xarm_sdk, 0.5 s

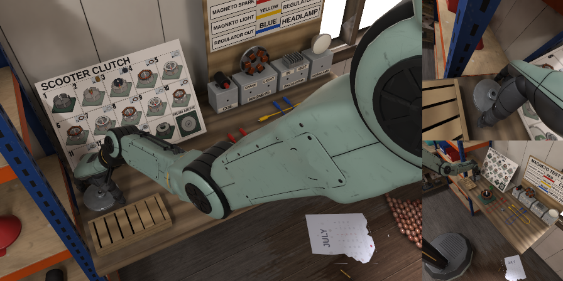R 734 123 17, 1 0 -100, 87 50 1, 75, tips 19 -8 148, 19 120 150, 8 52 90, -13 48 80. Camera 29 248 856, 56 -41 -72, -64 -76 -6
arm.set_servo_cartesian([733.6, 122.6, 16.8, 179.7, 0.2, 119.8])
arm.set_gripper_position(555)
arm.move_thumb(18.9, -8.0, 148.3)
arm.move_index(19.1, 120.4, 149.6)
arm.move_middle(7.9, 52.2, 89.6)
arm.move_ring(-13.3, 48.4, 79.6)

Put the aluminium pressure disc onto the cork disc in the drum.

arm.set_servo_cartesian([733.5, 122.5, 18.2, 179.7, 0.2, 119.7])
arm.set_gripper_position(364)
arm.move_thumb(20.1, 21.9, 150.6)
arm.move_index(21.2, 90.0, 152.0)
arm.move_middle(7.9, 51.2, 85.6)
arm.move_ring(-13.3, 48.4, 75.6)
